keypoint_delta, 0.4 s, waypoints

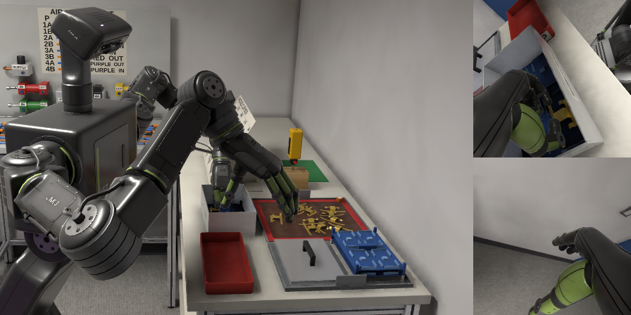R 56 391 868, 0 100 0, 97 0 -24, 96, tips 15 -12 123, 21 106 124, 4 106 125, -13 107 122, -28 104 102. L -33 723 1600, -4 100 5, -15 -6 99, 12, tips 17 -28 106, 17 -66 108, 6 -43 74, -10 -41 65, -22 -40 58. Base. Camera 754, 2 33 94, 100 -5 0

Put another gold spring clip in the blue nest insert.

R499500500t500500500 L540430492500500500499499491t501501501i500498500m500500501r500501501l501501501 B500500500
